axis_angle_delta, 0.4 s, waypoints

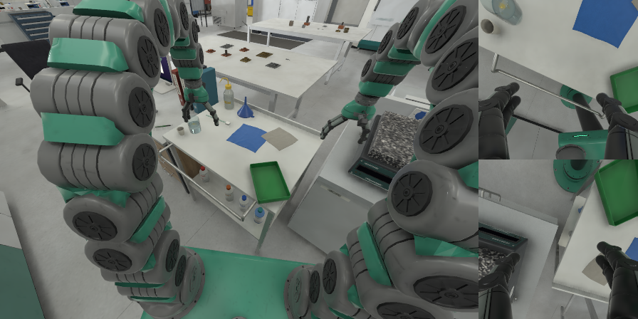R 543 -327 234, 0 0 -100, 15 99 0, 119, tips 0 -68 146, 12 67 147, -12 67 147. L 582 240 238, 0 0 -100, -15 -99 0, 119, tips 0 68 146, 12 -67 147, -12 -67 147. Camera 28 9 639, 66 8 -75, 12 -99 0

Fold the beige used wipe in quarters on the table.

right position: 3.8 0.8 -1.1; rotation: 0.00 0.00 -1.00 29.5; gripper: 9.0; thumb: 0.0 1.2 0.0; index: 0.0 -1.8 0.0; middle: 0.0 -1.8 0.0
left position: 1.9 -4.2 -1.2; rotation: -0.02 -0.02 -1.00 29.5; gripper: 8.9; thumb: 0.0 -1.3 0.0; index: 0.0 1.8 0.0; middle: 0.0 1.8 0.0
